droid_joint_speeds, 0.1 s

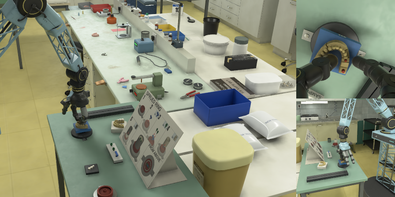R joints 25 36 22 124 -24 24 -78, 594 -37 925, 2 6 -100, -6 100 6, 24, tips 0 -26 175, 30 105 171, 0 22 179, -30 106 171. Torso joints 581. Camera -193 -1585 1974, 55 69 -47, 79 -61 3

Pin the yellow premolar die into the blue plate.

[0.09, -0.15, 0.13, -0.01, 0.10, 0.16, -0.07, 0.84, 0.000, 0.015, 0.008, 0.000, 0.018, -0.009, 0.000, 0.000, 0.000, 0.000, 0.023, -0.015, -0.001]
